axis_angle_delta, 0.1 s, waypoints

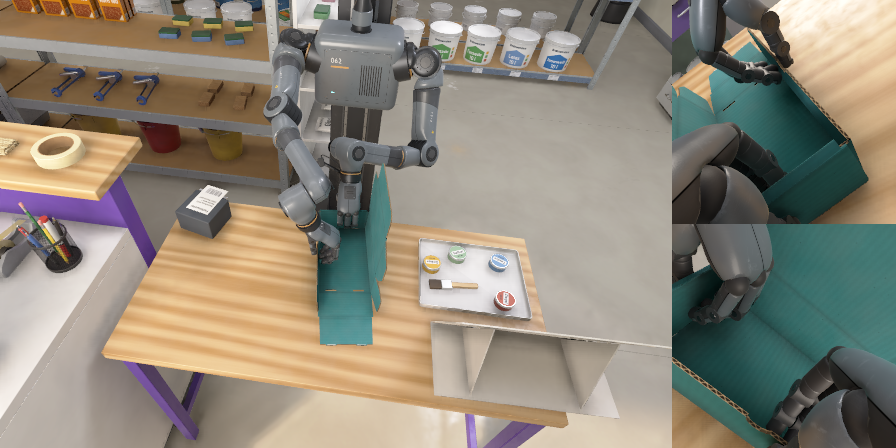R 681 -31 861, 3 -21 -98, -14 97 -22, 5, tips 17 31 124, 24 54 125, 6 52 125, -14 58 121. L 525 15 840, -16 -3 -99, -98 -14 17, 5, tips 16 -37 122, 25 -58 124, 6 -59 123, -14 -61 120. Base. Camera 1391 76 1752, -68 -6 -73, -13 99 3

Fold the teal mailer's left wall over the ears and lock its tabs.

right position: -0.1 0.0 1.3; rotation: 0.99 0.16 -0.02 2.4; gripper: 0.6; thumb: 0.0 -0.1 0.0; index: 0.0 0.0 0.0; middle: 0.0 0.1 0.0; ring: 0.0 0.0 0.0
left position: -0.1 -0.1 -0.2; rotation: 0.99 -0.10 -0.11 0.5; gripper: 0.0; thumb: 0.1 -0.8 -0.2; index: 0.0 0.6 -0.2; middle: 0.0 0.6 -0.3; ring: 0.0 -0.1 0.1
base: 0.0 0.0 0.0
